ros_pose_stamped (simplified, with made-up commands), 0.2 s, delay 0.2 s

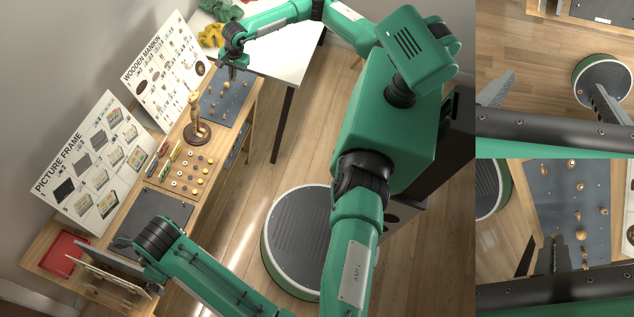R 582 -222 170, -1 1 -100, 100 -5 -1, 4. L 436 564 366, 0 0 -100, 0 -100 0, 110. Base. Camera 245 717 1252, 15 -48 -86, -93 -36 4
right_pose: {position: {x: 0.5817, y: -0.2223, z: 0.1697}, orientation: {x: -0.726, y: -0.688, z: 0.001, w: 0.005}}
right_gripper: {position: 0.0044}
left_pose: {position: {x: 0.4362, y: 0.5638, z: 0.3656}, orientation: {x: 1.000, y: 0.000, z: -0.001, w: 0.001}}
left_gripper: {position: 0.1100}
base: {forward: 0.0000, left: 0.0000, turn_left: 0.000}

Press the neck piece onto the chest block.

right_pose: {position: {x: 0.6063, y: -0.1532, z: 0.2313}, orientation: {x: -0.726, y: -0.687, z: 0.000, w: 0.005}}
right_gripper: {position: 0.0000}
left_pose: {position: {x: 0.4363, y: 0.5640, z: 0.3655}, orientation: {x: 1.000, y: 0.000, z: -0.001, w: 0.001}}
base: {forward: -0.0001, left: 0.0002, turn_left: 0.000}
